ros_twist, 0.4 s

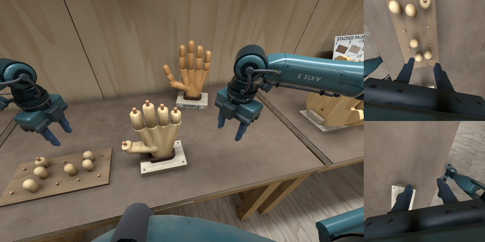R 399 -240 201, 0 0 -100, -91 -42 0, 56. L 524 267 176, -1 0 -100, 92 -39 0, 45. Base. Camera 109 -20 557, 70 -17 -69, -24 -97 0

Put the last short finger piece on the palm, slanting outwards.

right_twist: {linear: {x: 0.000, y: 0.000, z: 0.000}, angular: {x: 0.00, y: 0.00, z: 0.00}}
right_gripper: {position: 0.056}
left_twist: {linear: {x: 0.036, y: 0.205, z: -0.103}, angular: {x: 0.01, y: -0.01, z: -0.33}}
left_gripper: {position: 0.045}
cmd_vel: {linear: {x: 0.000, y: 0.000}, angular: {z: 0.000}}
